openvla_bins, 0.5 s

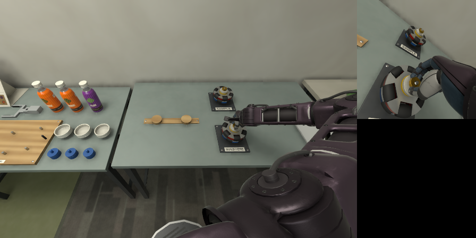R 275 29 738, 0 64 77, 28 -74 61, 20, tips 10 23 104, 21 52 105, 5 58 105, -8 36 47, -18 35 43. Base. Head -31 50. Camera 689, 0 -64 -77

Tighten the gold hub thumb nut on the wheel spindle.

129 127 129 127 163 170 16 129 128 128 128 128 128 128 128 128 128 128 128 128 128 128 128 128 128 128 128
